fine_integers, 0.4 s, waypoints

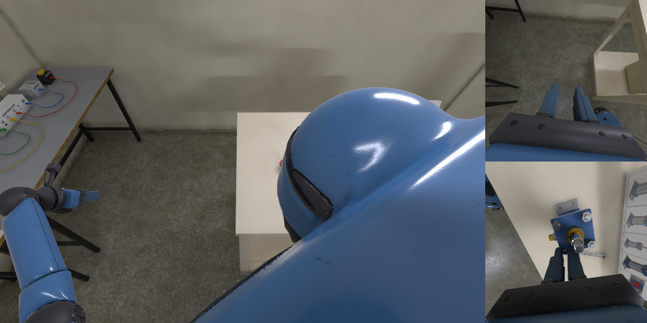R -4 -803 166, 0 0 -100, 60 -80 -1, 12. L 722 10 208, 31 -48 -82, -84 -54 0, 30. Base. Head -48 52. Camera 80 -55 876, 41 -46 -79, -74 -67 0
-359,-80265,16586,-29741,-9964,53,1228,72194,962,20760,24159,-13130,7577,3036,0,0,0,-8388,9076

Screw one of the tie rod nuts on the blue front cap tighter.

-434,-80011,16551,-31347,-2438,-28,11,72236,909,20731,24162,-13132,7568,3036,2,-3,-1,-8372,9078
